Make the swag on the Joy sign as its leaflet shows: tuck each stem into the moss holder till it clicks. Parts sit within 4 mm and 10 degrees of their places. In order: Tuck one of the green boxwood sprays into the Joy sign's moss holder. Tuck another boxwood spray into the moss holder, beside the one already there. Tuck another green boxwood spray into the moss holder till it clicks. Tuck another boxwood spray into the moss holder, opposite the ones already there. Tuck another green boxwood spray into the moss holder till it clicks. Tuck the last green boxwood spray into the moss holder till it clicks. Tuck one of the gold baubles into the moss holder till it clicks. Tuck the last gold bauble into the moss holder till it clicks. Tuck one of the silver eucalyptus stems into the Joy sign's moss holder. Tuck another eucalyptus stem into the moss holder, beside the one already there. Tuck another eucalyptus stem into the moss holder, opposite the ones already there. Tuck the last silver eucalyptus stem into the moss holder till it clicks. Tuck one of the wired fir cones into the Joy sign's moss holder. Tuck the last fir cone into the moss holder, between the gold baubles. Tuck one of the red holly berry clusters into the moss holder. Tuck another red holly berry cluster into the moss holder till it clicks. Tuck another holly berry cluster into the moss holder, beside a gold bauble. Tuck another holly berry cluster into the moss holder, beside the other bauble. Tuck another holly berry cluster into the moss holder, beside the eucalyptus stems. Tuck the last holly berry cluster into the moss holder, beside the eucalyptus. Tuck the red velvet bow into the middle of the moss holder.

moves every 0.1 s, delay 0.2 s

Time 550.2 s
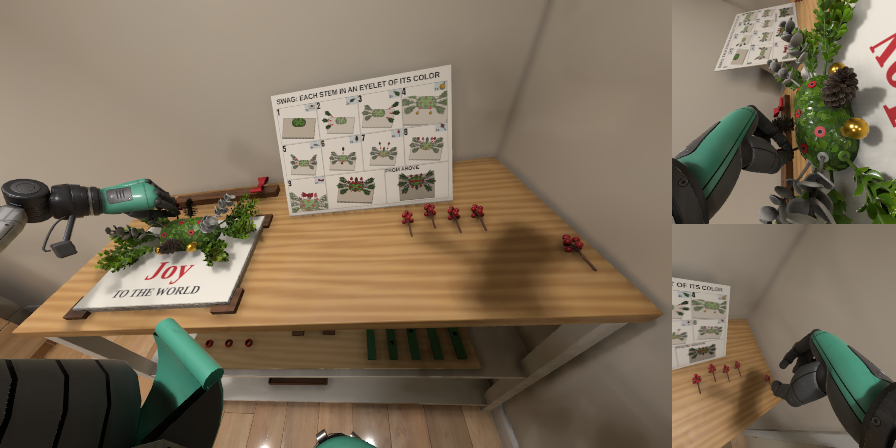C541 R539494320507600505579491561011t515529624i515565625m506544574r490540566l479539559e563481238 L381573362500582558406519472000t516458624i517450625m506456564r490458557l479458552e378547252 E534528

hold
Lm500500501l500501501
hold
Lr500500501
hold
hold
L500502500
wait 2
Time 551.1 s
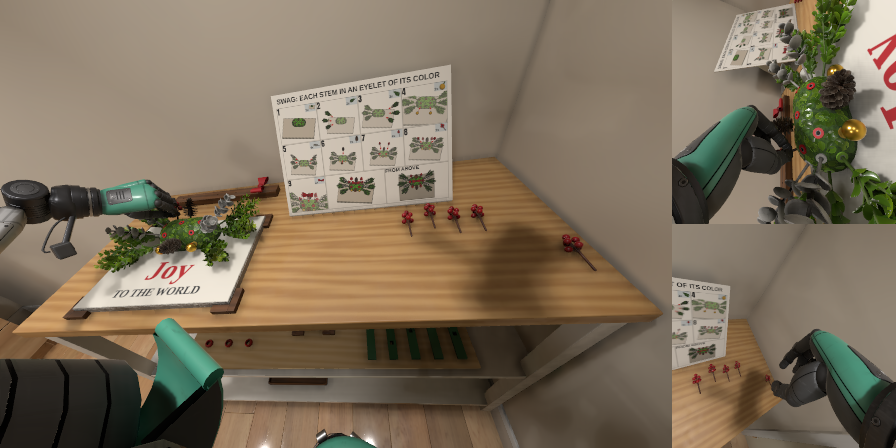C541 R539494320507600505579491561011t515529624i515565625m506544574r490540566l479539559e563481238 L381574362500582558406519472000t515458623i517450625m506456565r490458558l478459553e378547252 E534528

hold
hold
L500502500
L500503499
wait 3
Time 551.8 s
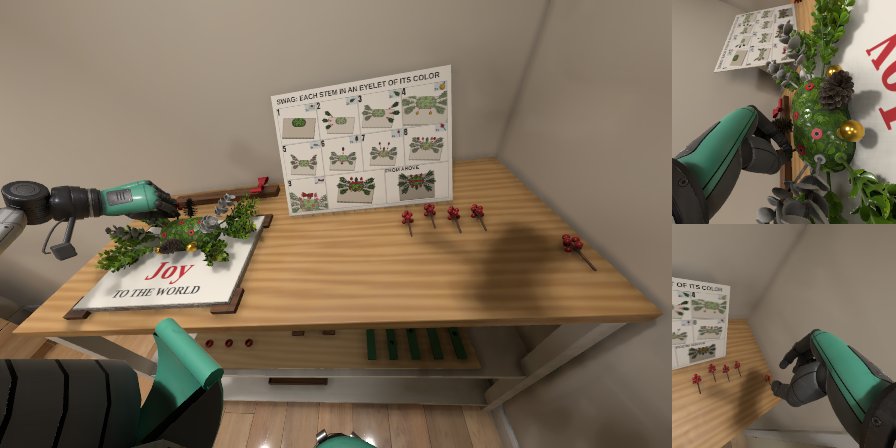C541 R539494320507600505579491561011t515529624i515565625m506544574r490540566l479539559e563481238 L381574361500582558406520472000t514457623i517450625m506456565r490458558l478459553e378548251 E534528

L499501501
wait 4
Lt502497499i501504498m500500501
Lt502502500i500498500m500501504r500500502l501501502
Lt502507501i499493501m500501507r500503504l500501504
Lt501509501i498491501m500501507r500501504
Lt500509501i498491500m500500505
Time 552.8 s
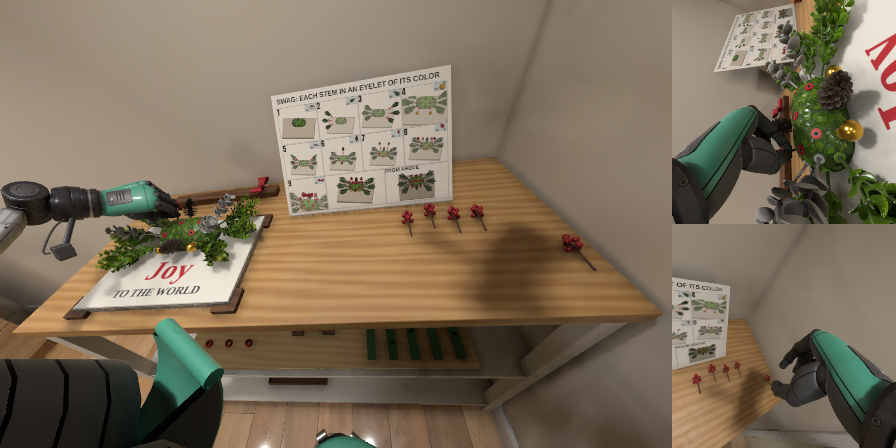C541 R539494320507600505579491561011t515529624i515565625m506544574r490540566l479539559e563481238 L381574361500582558406519472000t514458623i517449625m506456568r490458559l479460554e378548251 E534528

Lt500504501i499496500r500500502l500500502
Lr500500502
L501499500r500500502l501500502
L501499501t500499500i500498501r500500502
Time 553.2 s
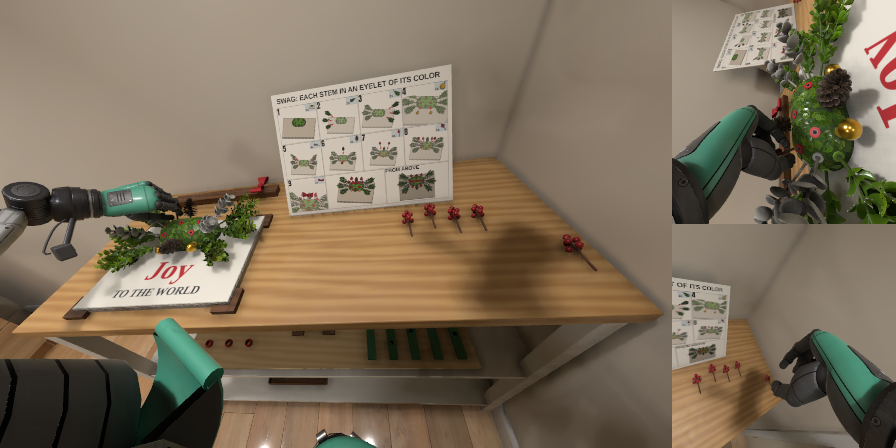C541 R539494320507600505579491561011t515529624i515565625m506544574r490540566l479539559e563481238 L380574361500582557406519472003t515467625i516441625m506457574r490459563l478460558e378548251 E534528

L500499503
L500499504
L500499505i499497501r500500501l500501501
Li499497500
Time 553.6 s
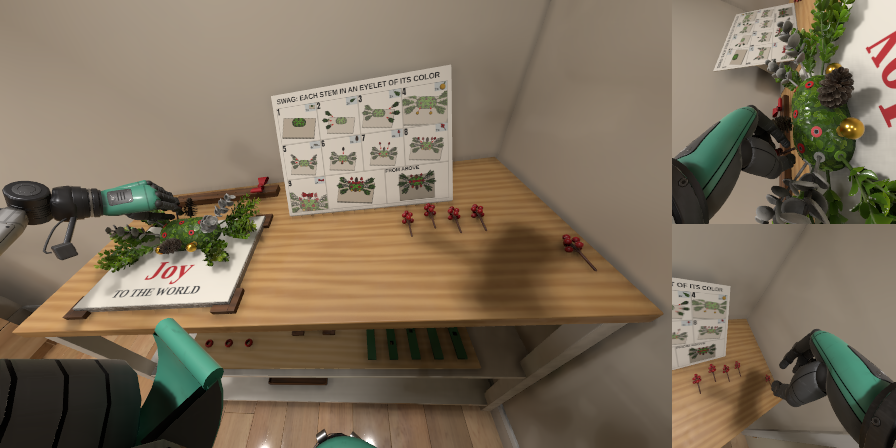C541 R539494320507600505579491561011t515529624i515565625m506544574r490540566l479539559e563481238 L380574362500582558406520472003t515466625i516441626m506457574r490459565l479460559e378547252 E534528

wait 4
L501499500
hold
hold
Li499496501
hold
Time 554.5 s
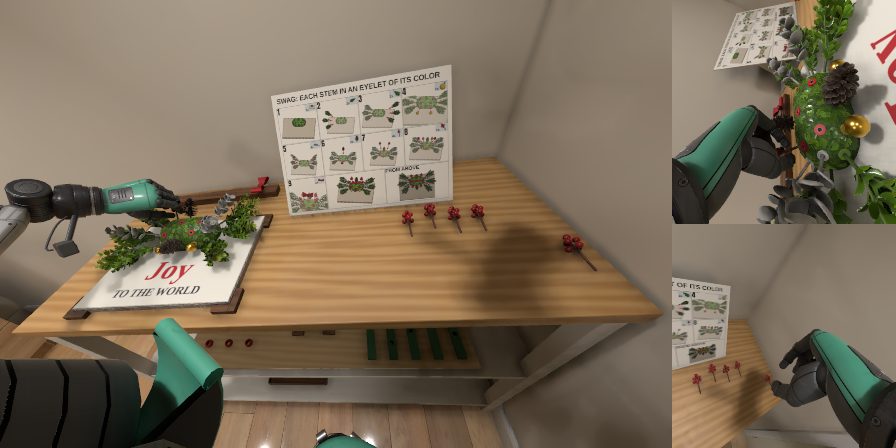C541 R539494320507600505579491561011t515529624i515565625m506544574r490540566l479539559e563481238 L380574363500582558406520472003t515466625i515440626m506457574r490459566l479461560e378547253 E534528

hold
Lt500494500i501504501
Li501505500
Lt500494500i501508500
L500500500t500496500i501507499
Lt500497499i500504499m500500499r500500499l500499499
Lm500500498r500500498l500499498
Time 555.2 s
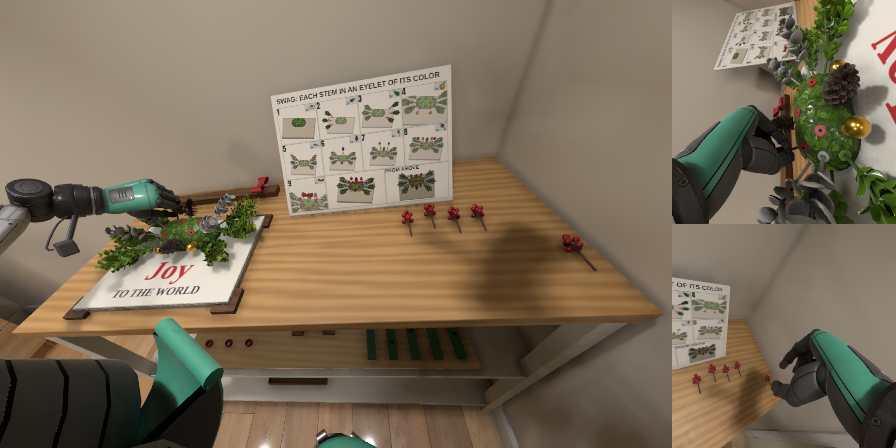C541 R539494320507600505579491561011t515529624i515565625m506544574r490540566l479539559e563481238 L380574363500582557406519472000t515462625i516445627m506457574r490459566l479461560e378547253 E534528

Li500500499
L499500500i500500499
Li500499499m500500499r500500499l501500499
Lt501493498i500501499m500500498r500500498
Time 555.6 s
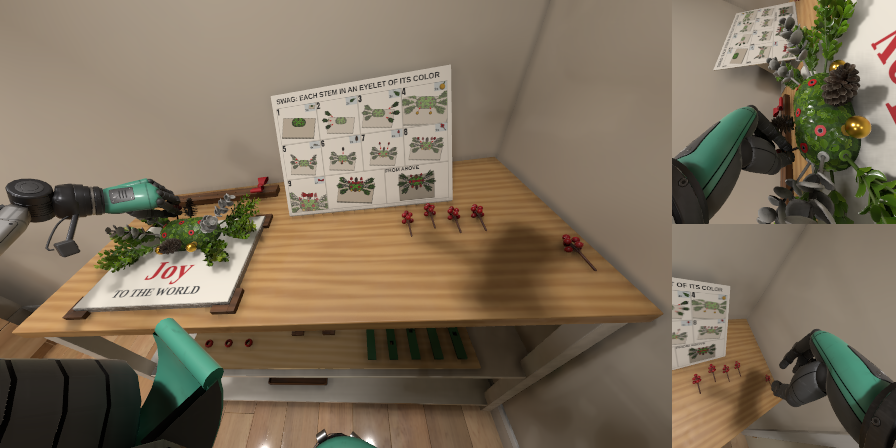C541 R539494320507600505579491561011t515529624i515565625m506544574r490540566l479539559e563481238 L380574363500582557406519472000t515463625i516448626m506457572r490459564l478460558e378547253 E534528

Lt501492497i500502498m500500497r500500497l500500498
L500501499i500502498m500500497l500500498
Lt501493498i501503498m500500497r500499498l500500498
L500501498i501503498r500499498l500499498
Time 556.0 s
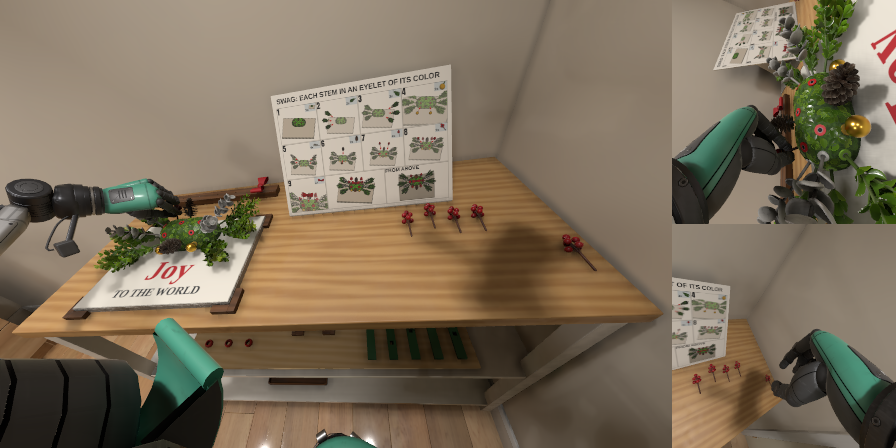C541 R539494320507600505579491561011t515529624i515565625m506544574r490540566l479539559e563481238 L380574363500582557406519472000t515462625i516448626m507456570r490459562l479460556e378547253 E534528

L501501498i501503498m500500498
hold
L500501499
hold
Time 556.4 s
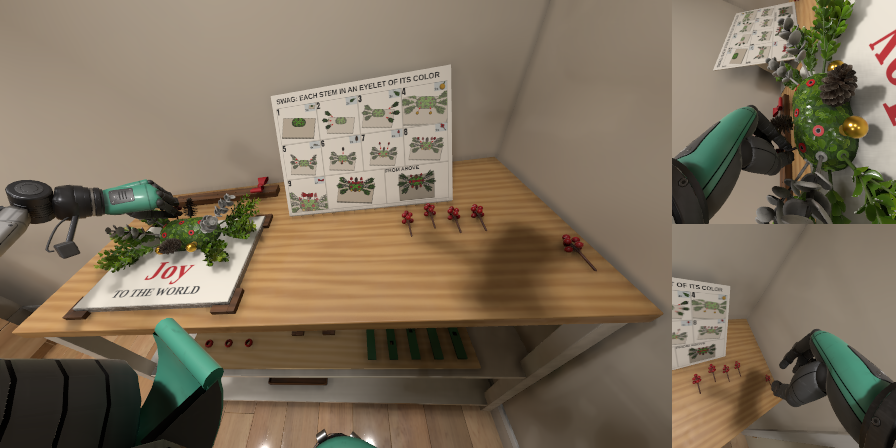C541 R539494320507600505579491561011t515529624i515565625m506544574r490540566l479539559e563481238 L381574363500582558406520472000t514462625i517448626m507456567r490459560l478459554e378547252 E534528

hold
L499500500
Lt502495498i500502499r500500499
Lt501498500i500501500r500500499
Lt500501500i500499500r500500501
Lt500501500i500499500r500500501
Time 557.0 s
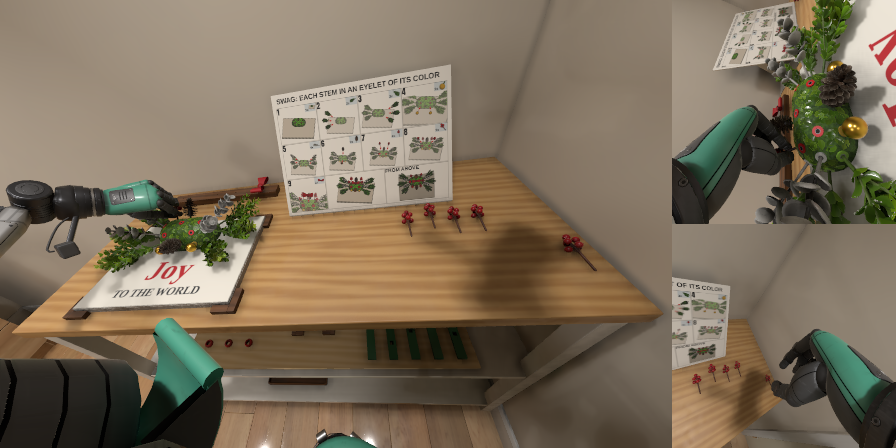C541 R539494320507600505579491561011t515529624i515565625m506544574r490540566l479539559e563481238 L380574363500582557406519472000t514462625i517447626m507456567r490459559l478459554e378547253 E534528

Lt500502500i500498501
Lt500503500i500497501
Lt500506500i499492500m500500501r500500501l500500501
L500499500t501504500i499493499m500500504r500500502l500500502
Lt501501500i499496499m500500506l500500503
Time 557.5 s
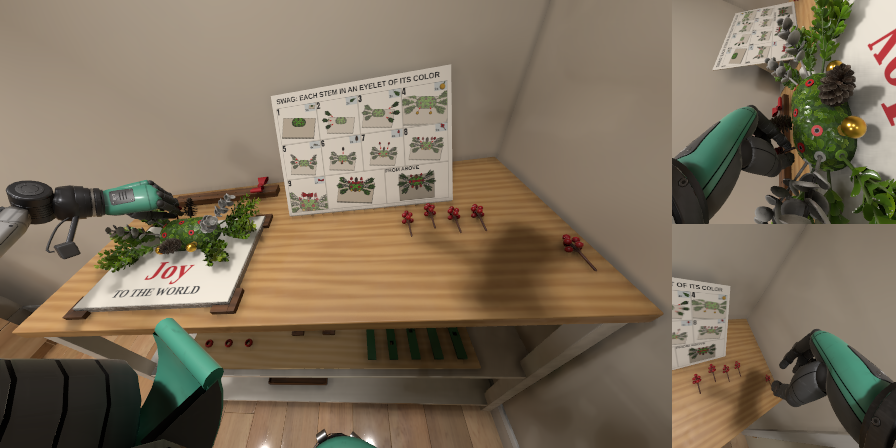C541 R539494320507600505579491561011t515529624i515565625m506544574r490540566l479539559e563481238 L380575363500582557406519472001t514466625i516444627m507456567r490459560l478459554e378547253 E534528

Lr500500502l500500502
Lr500500502l500500502
Lm500500502
Lr500500502
Li499498500
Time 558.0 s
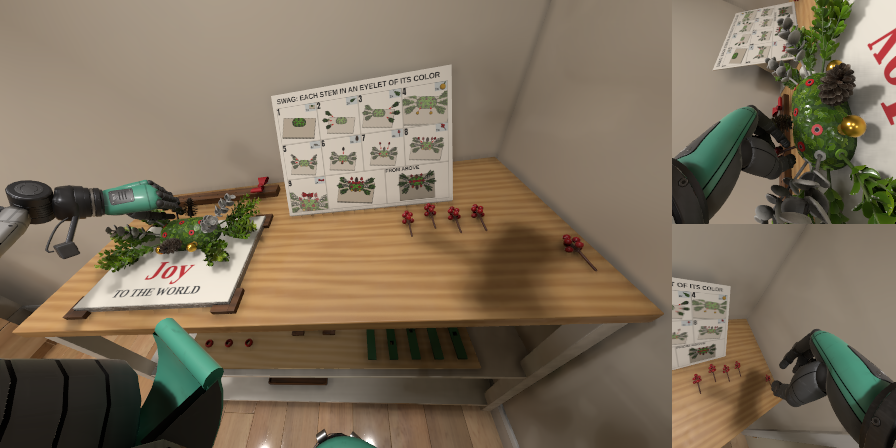C541 R539494320507600505579491561011t515529624i515565625m506544574r490540566l479539559e563481238 L380574363500582557406520472003t515467625i516441625m507457573r490459564l478460558e378547253 E534528

Lr500500502l501501501
R500499501 L501498499i499497500r500501501
R501498509501499500500 L502491494r500501501
R502498519502497498500 L505484488t500502500i499494501l500501501
R504499528505492494500 L517480484t500505499i499491500
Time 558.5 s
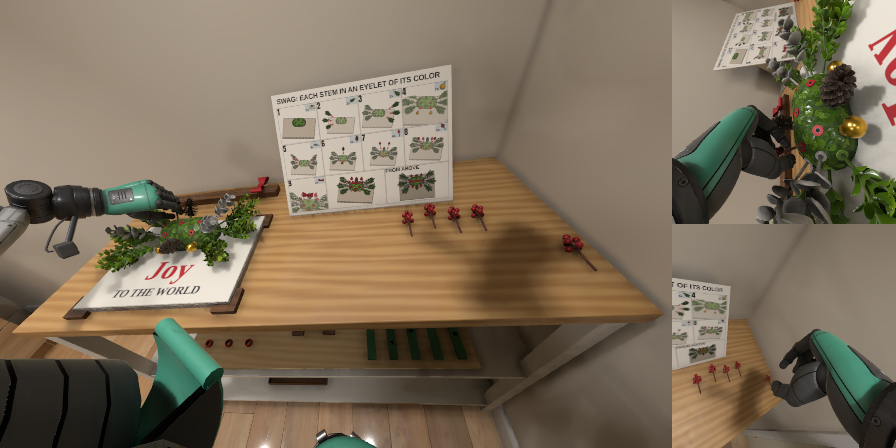C541 R539493322508600506578490561011t515529624i515565625m506544574r490540566l479539559e562482239 L381572361500582558406520472004t515467625i515439625m507456574r490460566l479460559e378547252 E534528

R504499535508487491500 L531480483499500500500t500504500i500495500
R505500537509485491500 L544482484498501499500i500499500
R504501538510484491500 L551485486497501499500
R504501538511484491500e507507504 L554487487496501499500e500494494
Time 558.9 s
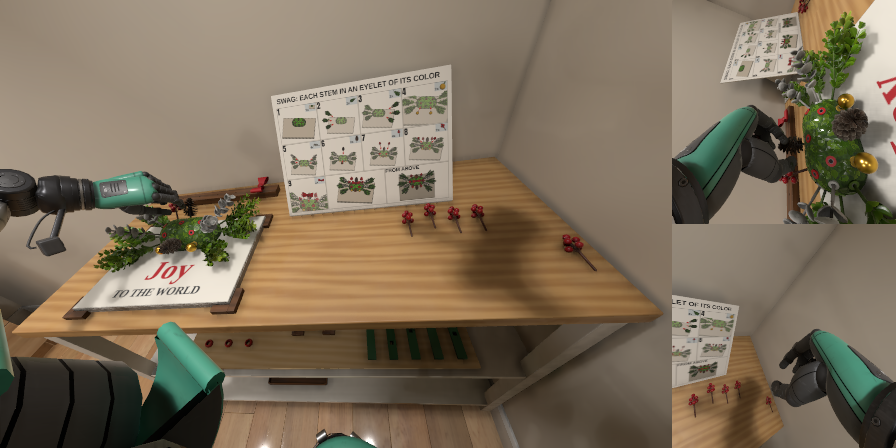C541 R541493335515598516567478571011t515529624i515565625m506544574r490540566l479539559e559484243 L392565356500583556406519472011t515471625i515434625m507456574r490460566l478461560e378545245 E534528

R504501538512484492500e509507504 L554489488495502500500
R505501537512484493500e510508505 L554489489495502500500
R505501537512485494500 L555490489495502499500
R506501534510488495500 L555491489495502499500
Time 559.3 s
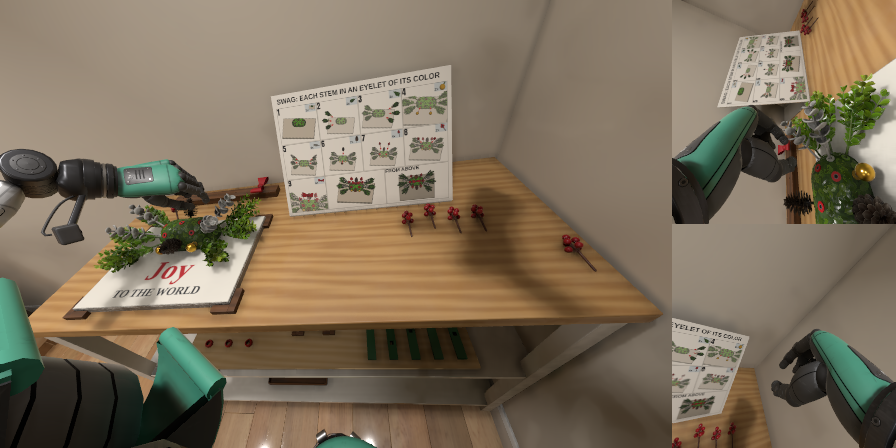C541 R543494354520591537543458580011t515529624i515565625m506544574r490540566l479539559e562488245 L418560350501587550405517472011t515471625i515435626m507457574r490460566l478461560e378542244 E534528

R504501529507492497500 L555492489495503499500
R502500517504496498500 L554493489494503499500
R500500506 L554494489494502499500
L555495489495502500500e501491530
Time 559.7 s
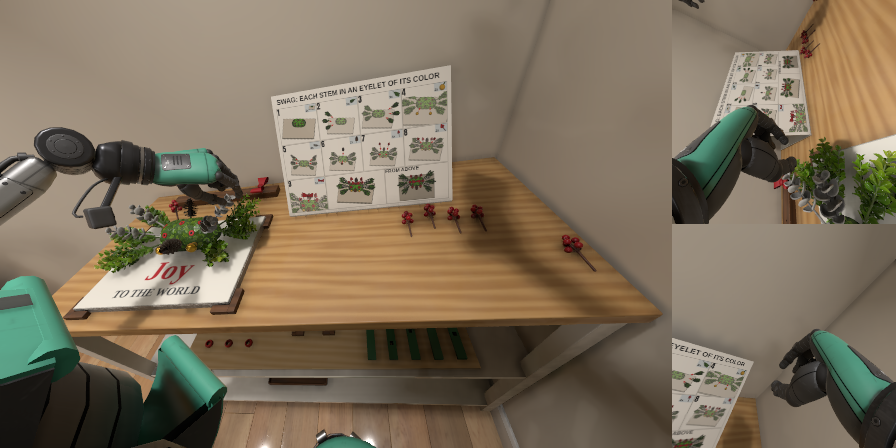C541 R544494364520587545534451580011t515529624i515565625m506544574r490540566l479539559e561493249 L438557346503590544405516474011t515471625i515435626m507457574r490460566l478461560e377536250 E534528

L556495489495502500500e503493535
L555496489495502500500e506493539
L555499489495502500500
L555498489495502499500
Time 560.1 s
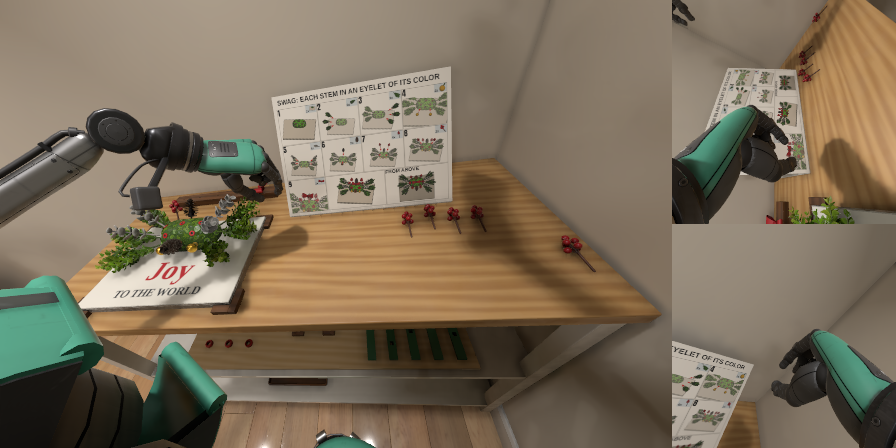C541 R544495364520587546534450580011t515529624i515565625m506544574r490540566l479539559e562493249 L465556342503593535404513475011t515471625i515435626m507457574r490460566l478461560e378532265 E534528

R500499500 L555499489495502499500
L555499489495502500500
L556499489495502500500
L556499489495502500500
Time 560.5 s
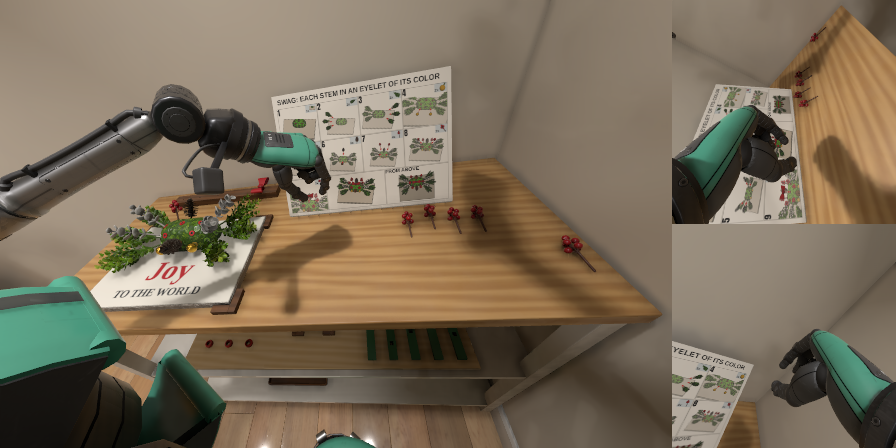C541 R544494364520587546534450580011t515529624i515565625m506544574r490540566l479539559e561493249 L485555338504596529403511477011t515471625i515435626m507457574r490460566l478461560e386531285 E534528

L555499489495502500500
L555500489495502500500
L555502489495501500500e548502539
L555504489495501500500e549500533
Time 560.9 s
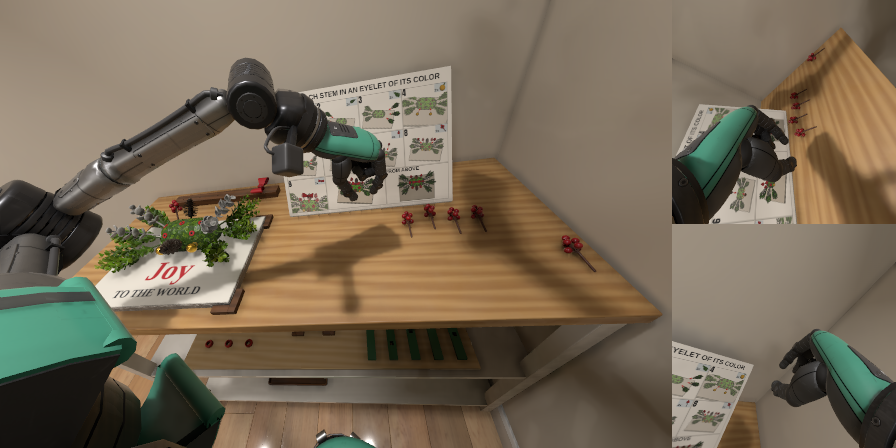C541 R544494364520587546534450580011t515529624i515565625m506544574r490540566l479539559e561493249 L509556333504598521403509479011t515471625i515435626m507457574r490460566l478461560e403533306 E534528

L555505489495502500500e550500528
L554507489495502500500
L554509490495502500500
L554511490495502499500
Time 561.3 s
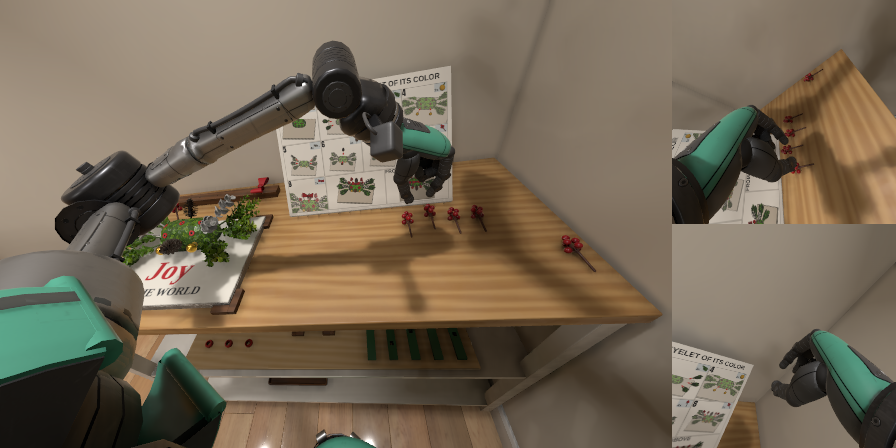C541 R544494364520587546534450580011t515529624i515565625m506544574r490540566l479539559e561493249 L532558329504599513402506481011t515471625i515435626m507457574r490460566l478461560e425533319 E534528

L554513490495502499500
L553514490495502500500e550503505
L553515490496502500500e550502501
L553516490496502500500e550504497
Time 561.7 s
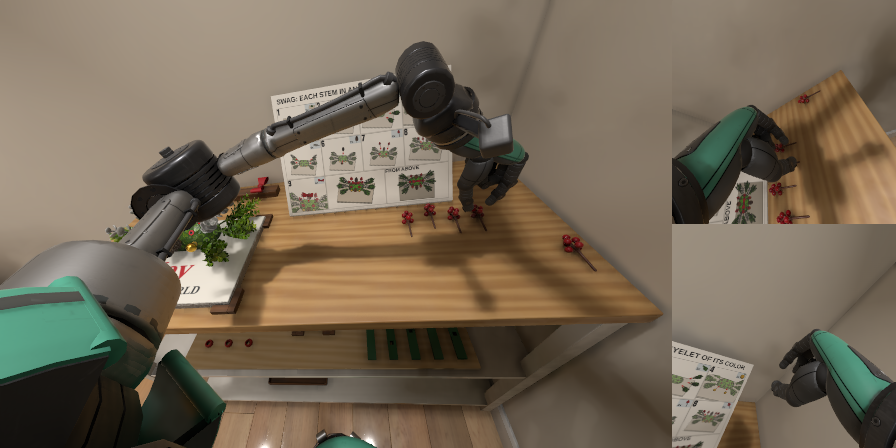C541 R544494364520587546534450580011t515529624i515565625m506544574r490540566l479539559e561493249 L557564324503600503401504483011t515471625i515435626m507457574r490460566l478461560e447535323 E534528

L552517490496502500500e550506494
L552518491496501500500e549507490
L551519491497501499500e547507487
L545519492
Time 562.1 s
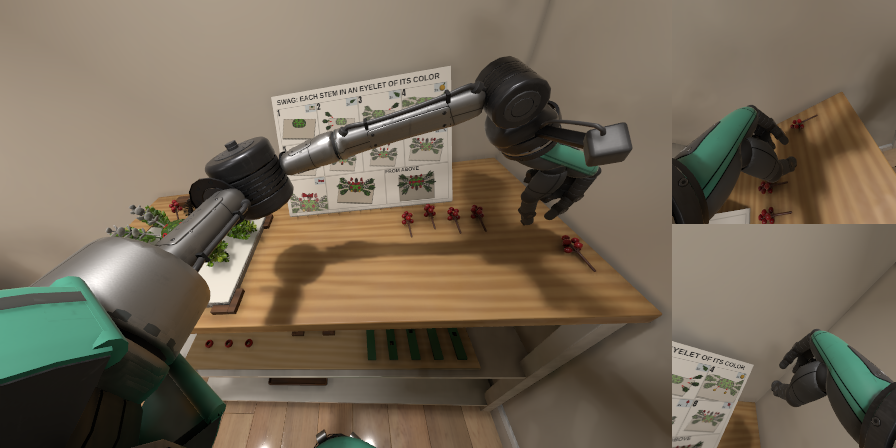C541 R544494364520587546534450580011t515529624i515565625m506544574r490540566l479539559e561493249 L577570320502600497401502485011t515471625i515435626m507457574r490460566l478461560e469537321 E534528

L537519493500500499500
L523519496
L511518499
L502511502
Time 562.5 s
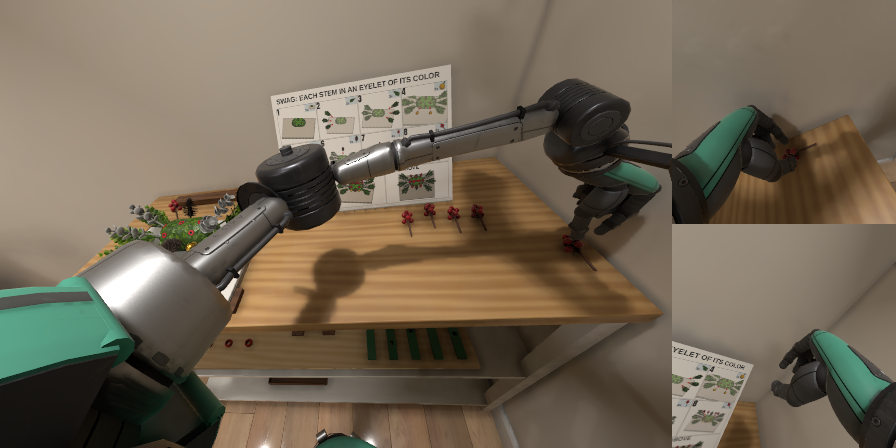C541 R544494364520587546534450580011t515529624i515565625m506544574r490540566l479539559e561493249 L593579317502600496401501486011t515471625i515435626m507457574r490460566l478461560e484539315 E534528

L500503501
hold
hold
hold
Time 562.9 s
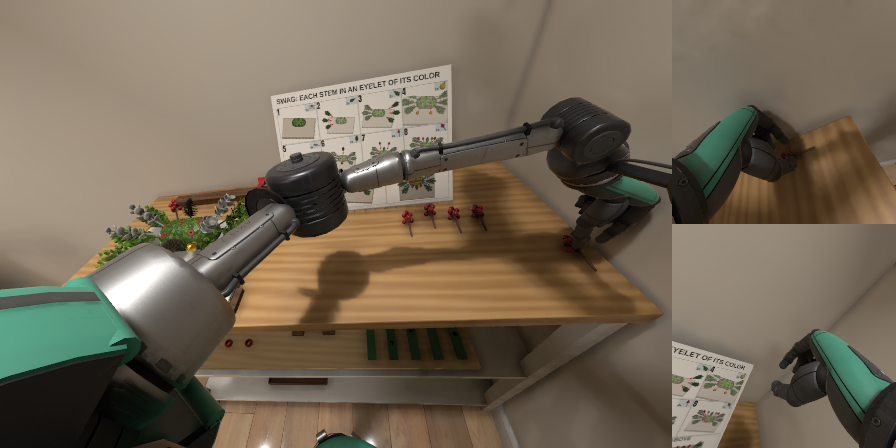C541 R544494364520587546534450580011t515529624i515565625m506544574r490540566l479539559e561493249 L593581317503600496401502485011t515471625i515435626m507457574r490460566l478461560e484541315 E534528

hold
L499507501501497500500
L499514501502494499500
L499517500502494499500
L500515500
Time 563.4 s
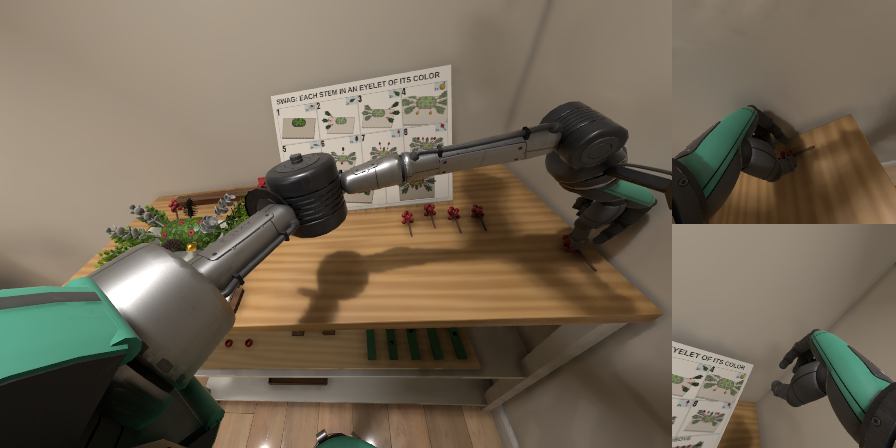C541 R544494364520587546534450580011t515529624i515565625m506544574r490540566l479539559e561493249 L593584317503600498402503481011t515471625i515435626m507457574r490460566l478461560e484542315 E534528

L500510500501499500500
L500507500
L500504499
hold
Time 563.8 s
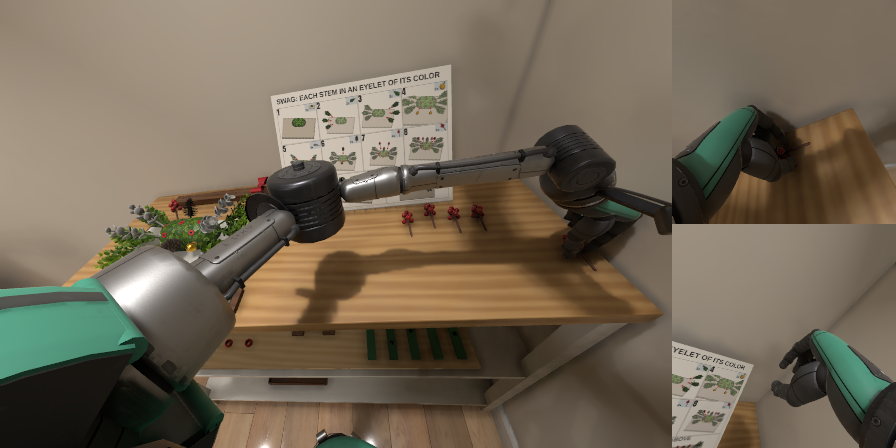C541 R544494364520587546534450580011t515529624i515565625m506544574r490540566l479539559e561493249 L593588318504600499402504479011t515471625i515435626m507457574r490460566l478461560e483544315 E534528

hold
Lt501501500
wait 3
L500502500
L500500500t501498500i500503500
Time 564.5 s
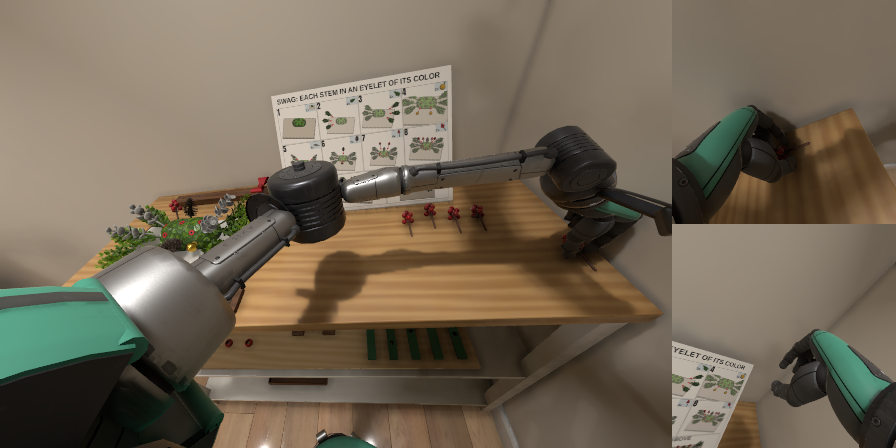C541 R544494364520587546534450580011t515529624i515565625m506544574r490540566l479539559e561493249 L593588317504600499402503479011t514471624i515435626m507457574r490460566l478461560e484544315 E534528

Lt501495500i501506500
L500500500500500500500
Lt500495500i500506500
Lt500496500i500506500
Lt500496500i501506500
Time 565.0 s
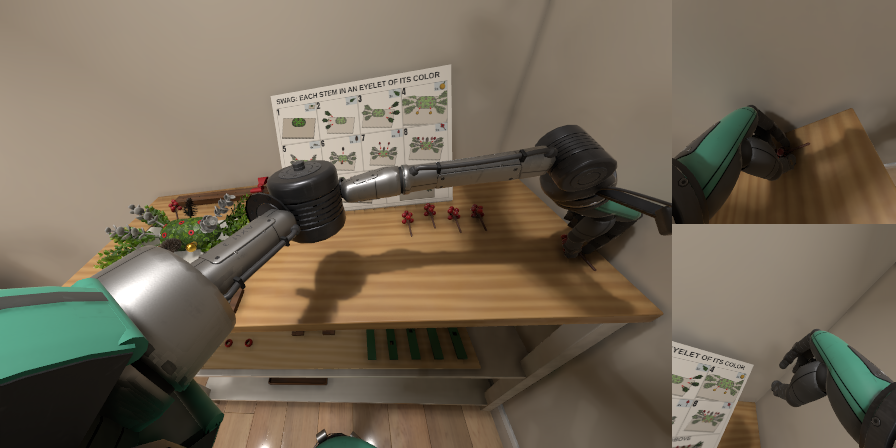C541 R544494364520587546534450580011t515529624i515565625m506544574r490540566l479539559e561493249 L593588318503600499402503479003t515467624i516441626m507457574r490460566l478461560e484544315 E534528

Lt500495500i501506500
Lt500495500i501505500
Lt500495500
Lt500498499i500504499l500500499
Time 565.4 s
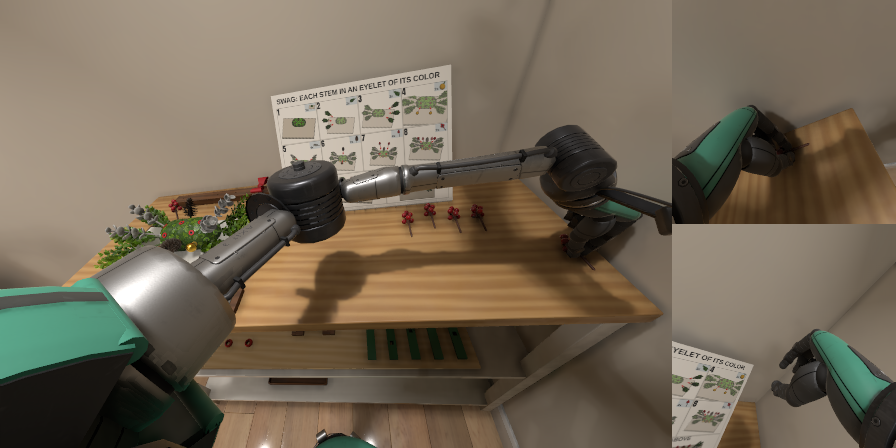C541 R544494364520587546534450580011t515529624i515565625m506544574r490540566l479539559e561493249 L593588317503600499402503479000t515463625i517447626m507457574r490460566l478461560e484544315 E534528

Lm500500499r500500499
Lt500496498i500504499m500500498r500500498l501499498
Lt501494498i501504498m500500497r500500497l501499498
L500499499t501493498i501506498m500500497r500500497l501500497
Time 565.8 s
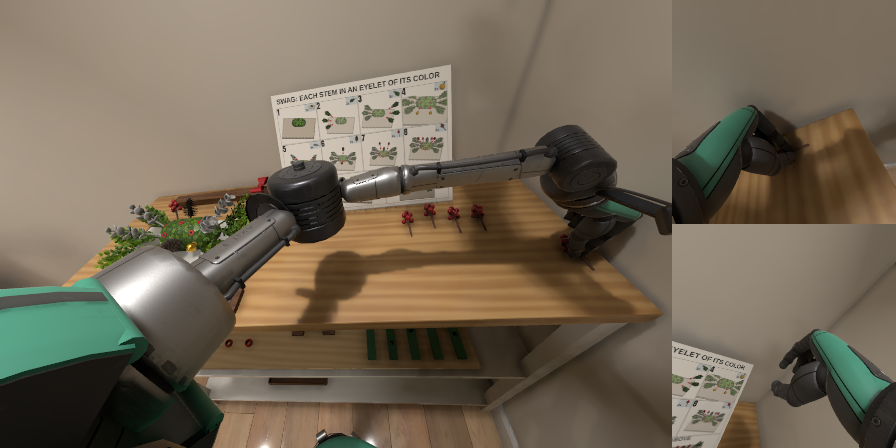C541 R544494364520587546534450580011t515529624i515565625m506544574r490540566l479539559e561493249 L593588317503600499402503479000t515463625i516448626m507456573r490460564l479461558e484544315 E534528

L500495499m500500497r500500497l500500498
L500491500m500500497l500500498e500492501
L500485500r500499498
L500480500
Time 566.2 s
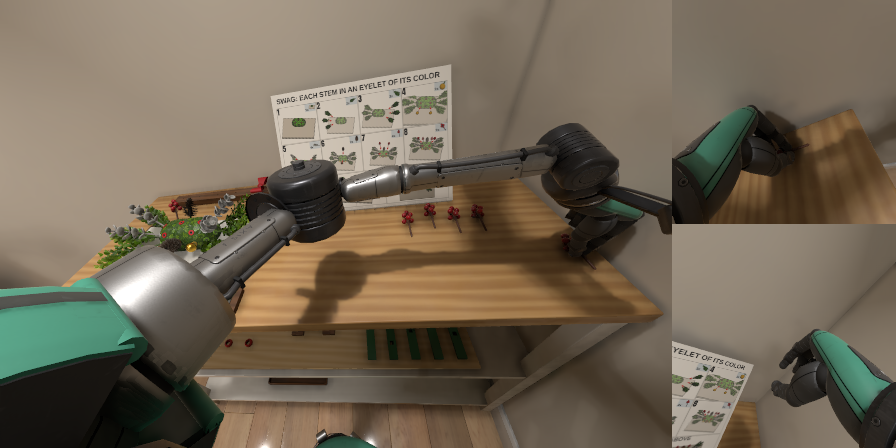C541 R544494364520587546534450580011t515529624i515565625m506544574r490540566l479539559e561493249 L593586317503600499402503479000t515463624i516448626m507456569r490460561l479460555e483543315 E534528

L500480499
L500483500
L500490500
hold
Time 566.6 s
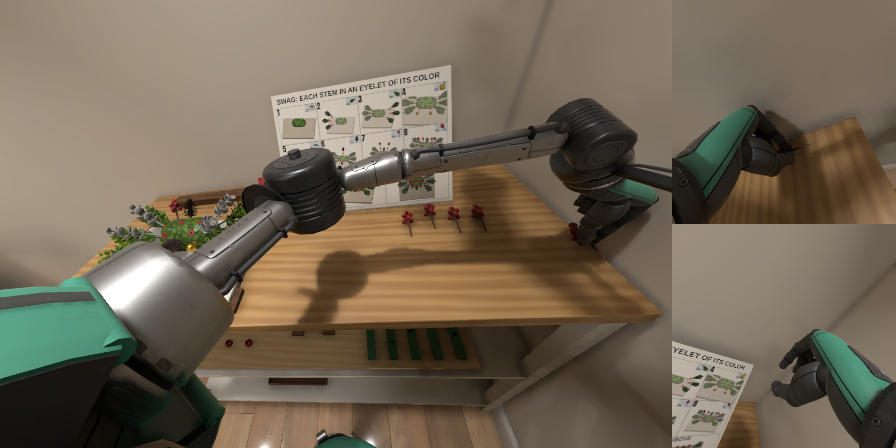C541 R544494364520587546534450580011t515529624i515565625m506544574r490540566l479539559e561493249 L593579317504600499402503479000t515463624i516448626m507456568r491459560l479460555e484539315 E534528

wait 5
L499500499
hold
hold
hold
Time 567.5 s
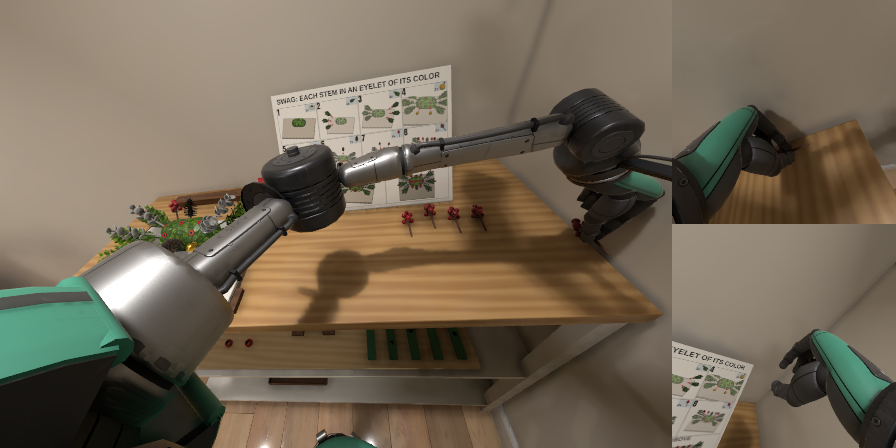C541 R544494364520587546534450580011t515529624i515565625m506544574r490540566l479539559e561493249 L593579317504600499402503479000t515463624i516448626m507456568r491459560l479460555e484539315 E534528

L496490501
L491479502
L484468504501500500500
L478462506502501501500
L471459508502502501500e478480509
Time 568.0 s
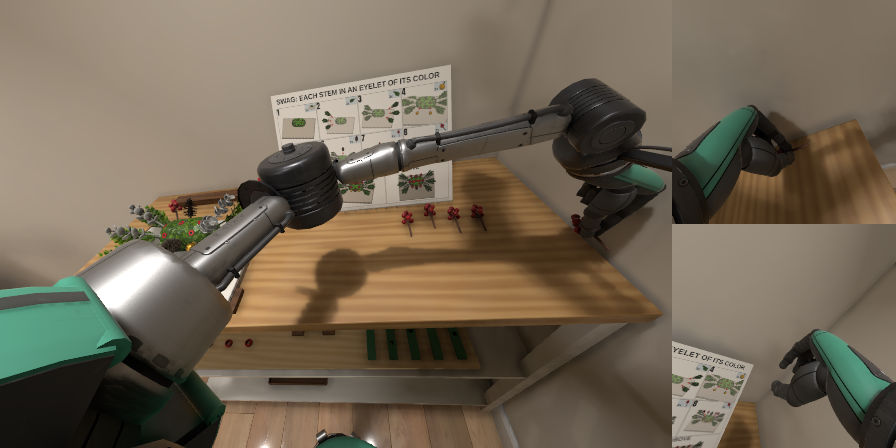C541 R544494364520587546534450580011t515529624i515565625m506544574r490540566l479539559e561493249 L591573318504600499402503479000t515463624i516448626m507456568r491459560l479460555e481536317 E534528

L466459510503503501500
L458467512504503502500
L452476513505503502500
L448484514504503502500
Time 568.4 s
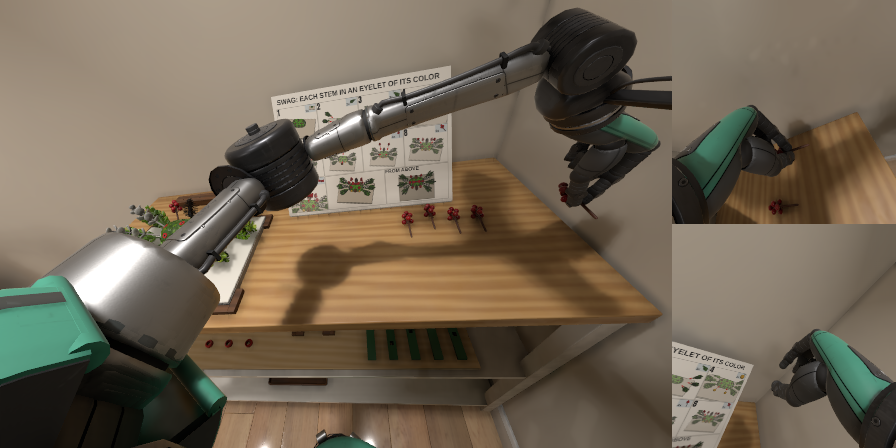C541 R544494364520587546534450580011t515529624i515565625m506544574r490540566l479539559e561493249 L578557322503600504402504482000t515463624i516448626m507456568r491459560l479460555e469529321 E534528

L447489515504503502500e452498506
L446495516504503502500e450500503
L445497516505504502500e449502499
L445499515504504502500e449504495
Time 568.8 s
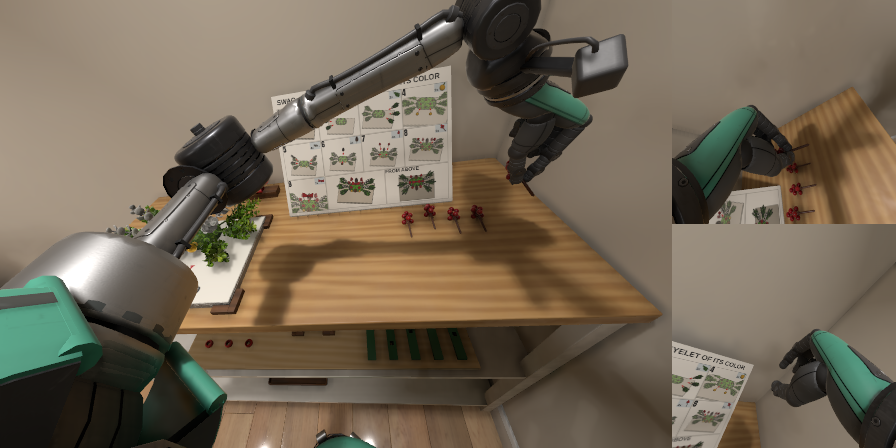C541 R544494364520587546534450580011t515529624i515565625m506544574r490540566l479539559e561493249 L556550327502599510401503486000t515463624i517448626m507456568r491459560l479460555e449528323 E534528

L445500515504503502500e448503491
L445501515504503501500
L446500516504504501500
L446500516504504502500
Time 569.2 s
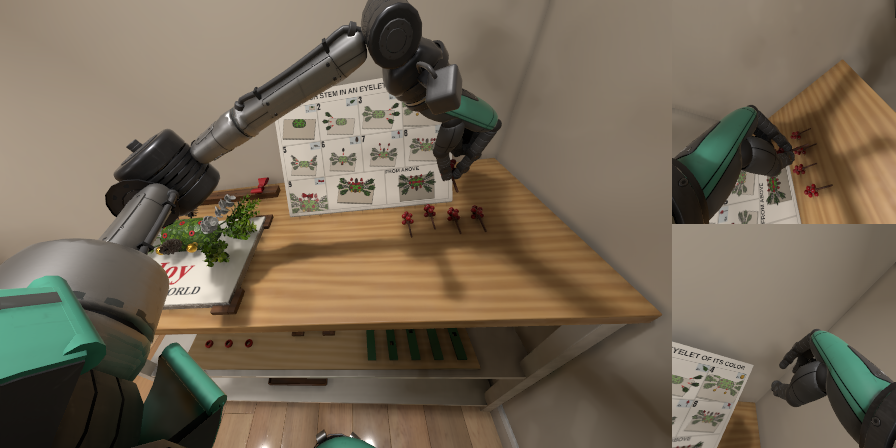C541 R544494364520587546534450580011t515529624i515565625m506544574r490540566l479539559e561493249 L531550335501598518400503491000t515463624i517448626m507456568r491459560l479460555e428530320 E534528

L445501516505503502500
L445500515505503501500
L445501515504503501500
L445500516504503501500
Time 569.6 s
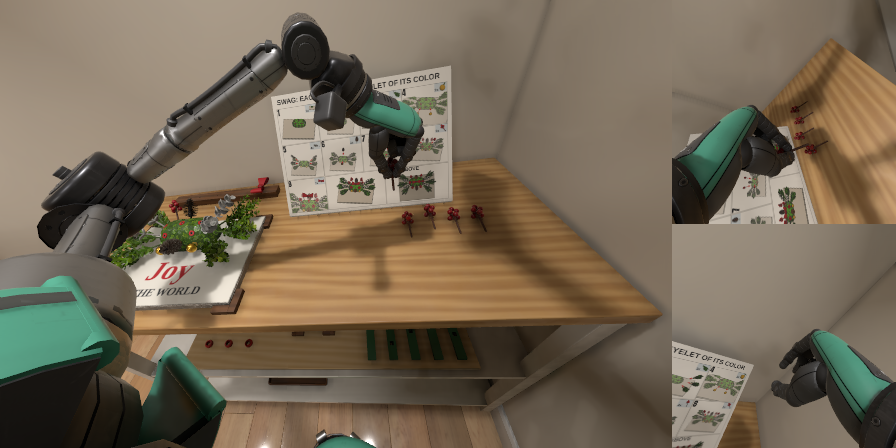C541 R544494364520587546534450580011t515529624i515565625m506544574r490540566l479539559e561493249 L508550341501597525400502497000t515463624i517448626m507456568r491459560l479460555e408532310 E534528

L445500516504503501500
L446500516505504501500
L446500516505504501500
L446501515504503501500
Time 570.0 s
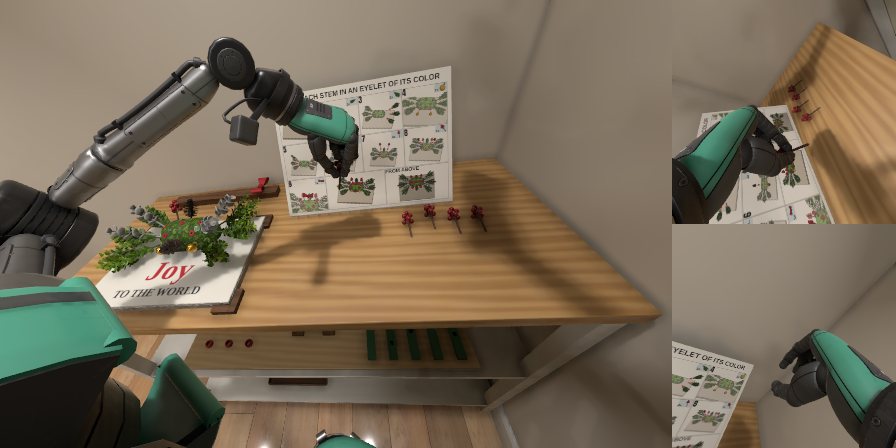C541 R544494364520587546534450580011t515529624i515565625m506544574r490540566l479539559e561493249 L488550347501595531400501501000t515463624i517448626m507456568r491459560l479460555e393531295 E534528

L446500515504503501500e481501470
L445500516505503501500
L446500516505503500500
L446501515504503500500
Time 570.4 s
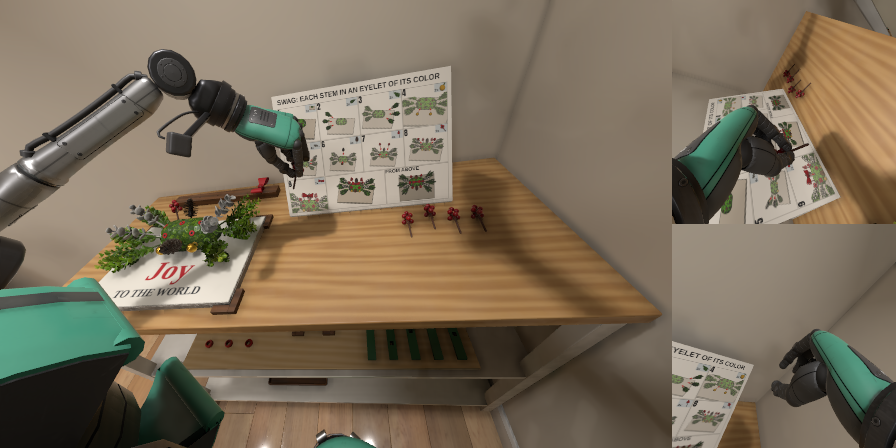C541 R544494364520587546534450580011t515529624i515565625m506544574r490540566l479539559e561493249 L465550353503593538400501506000t515463624i517448626m507456568r491459560l479460555e384531282 E534528

L446501515504503501500
L446502516505503501500
L446505516505503500500
L446508516505503500500e497505492
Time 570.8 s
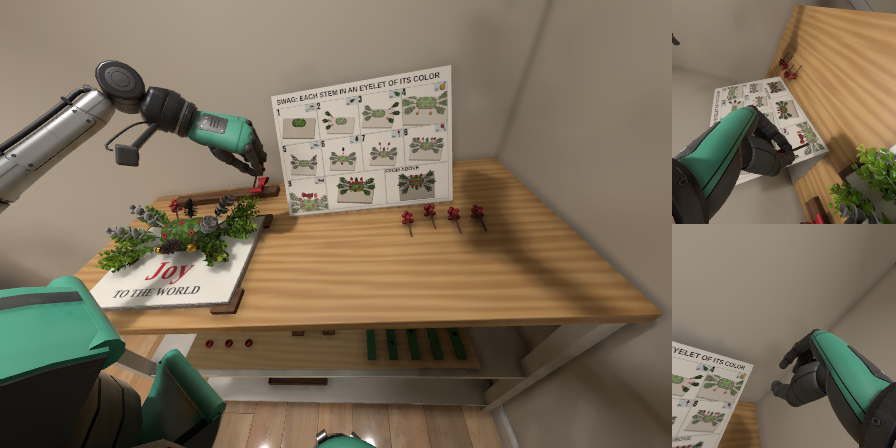C541 R544494364520587546534450580011t515529624i515565625m506544574r490540566l479539559e561493249 L442550360504590544401500510000t515462624i517448626m507456568r491459560l479460555e381530273 E534528

L447513515504503500500
L451521513503503501500
L456529511503502501500
L465532507
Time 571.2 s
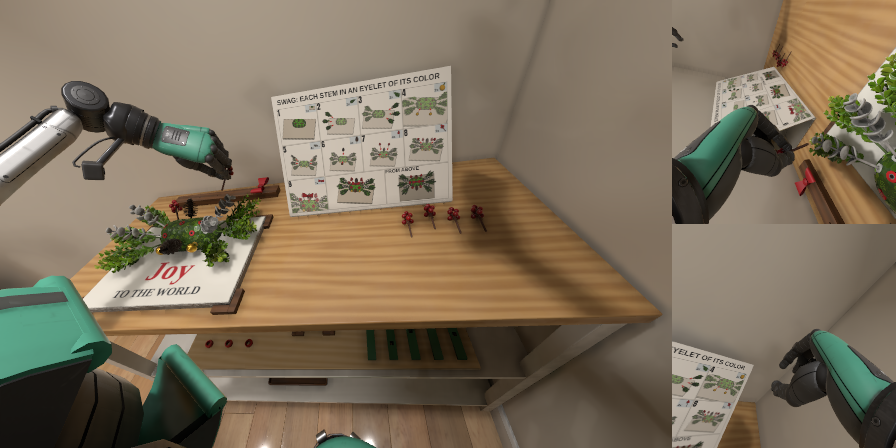C541 R544494364520587546534450580011t515529624i515565625m506544574r490540566l479539559e562493249 L420555366508587549401500515000t515462624i517448626m507456568r491459560l479460555e380532271 E534528

L473531502
L484524495
L492516492
L497508494
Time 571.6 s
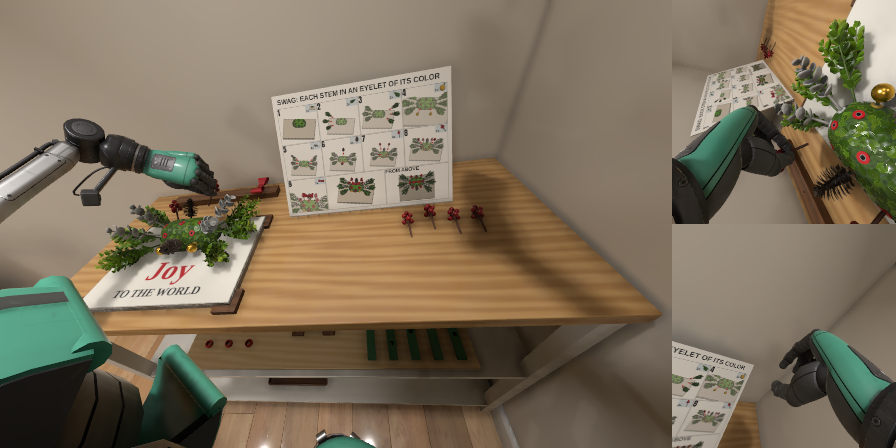C541 R544494364520587546534450580011t515529624i515565625m506544574r490540566l479539559e562493249 L405569368508586551401499516000t515462624i517448626m507456568r491459560l479460555e379533269 E534528

L499503497
hold
hold
hold
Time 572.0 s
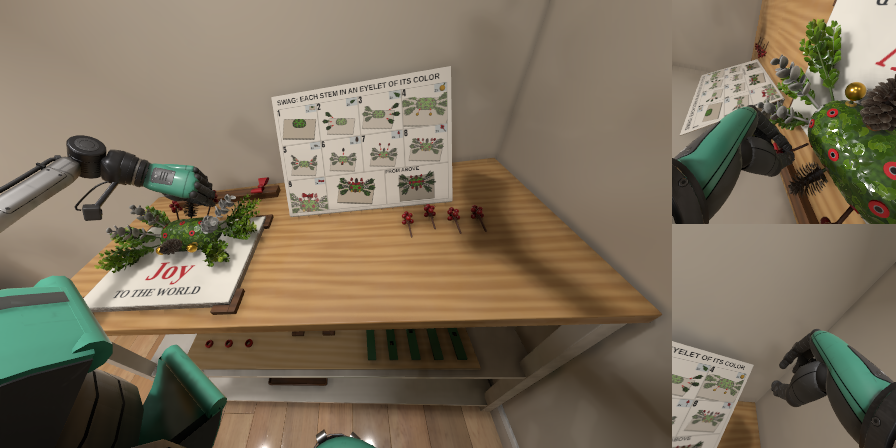C541 R544494364520587546534450580011t515529624i515565625m506544574r490540566l479539559e561493249 L404571366507585551401499516000t515462624i517448626m507456568r491459560l479460555e379533267 E534528

hold
hold
L501499500
hold
L500499500
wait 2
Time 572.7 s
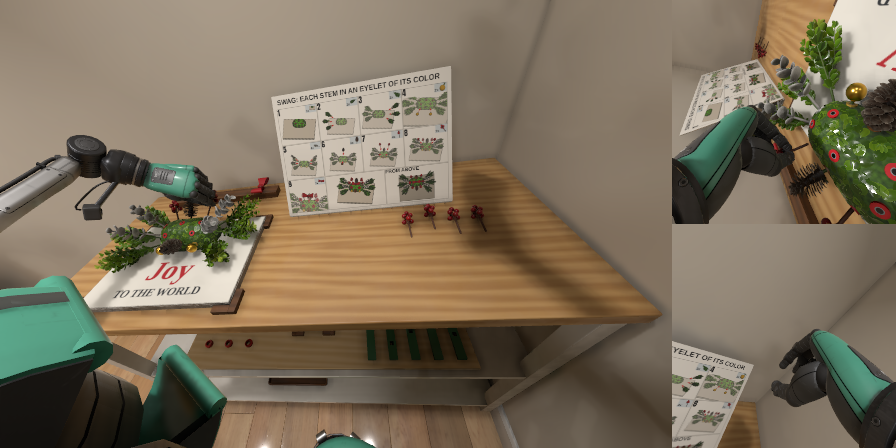C541 R544494364520587546534450580011t515529624i515565625m506544574r490540566l479539559e561493249 L405571366507586551401499516000t515462624i517448626m507456568r491459560l479460555e379533267 E534528

L499498498506501499500
L498497496511502498500
L498498496509502498500
hold
hold
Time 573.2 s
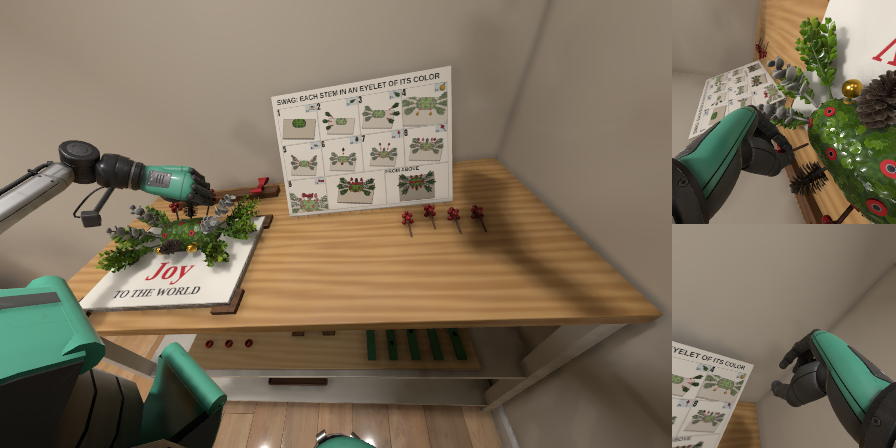C541 R544494364520587546534450580011t515529624i515565625m506544574r490540566l479539559e561493249 L404570366510579560402499518000t515462624i517448626m507456568r491459560l479460555e378535263 E534528

hold
hold
hold
L500500499501500499500
L500501498
